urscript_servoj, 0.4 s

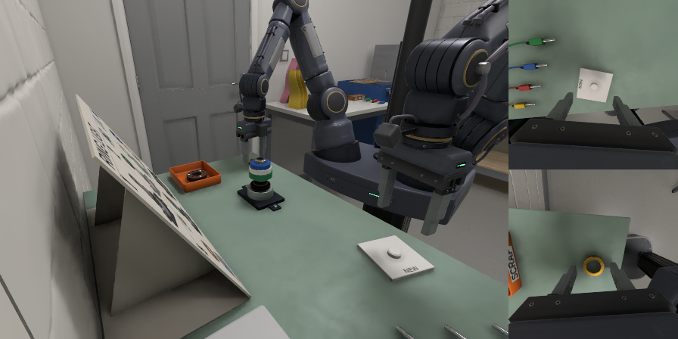R joints 26 10 15 128 -34 43 -76, 323 -291 908, 0 0 -100, -100 0 0, 63. L joints -11 22 -4 102 -22 61 -2, 444 203 980, 0 1 -100, -35 -94 0, 75. Torso joints 504. Base. Camera 875 302 1223, -62 -67 -41, -73 68 0
servoj([0.4538, 0.1767, 0.2605, 2.2298, -0.5859, 0.7580, -1.3315]) # right
rq_move(110) # right
servoj([-0.1859, 0.3819, -0.0700, 1.7777, -0.3770, 1.0579, -0.0398]) # left
rq_move(81) # left
set_torso([0.504])
set_base([0.000, 0.000, 0.0000])

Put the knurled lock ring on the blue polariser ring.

servoj([0.4556, 0.2024, 0.2484, 2.2385, -0.6148, 0.7264, -1.3116]) # right
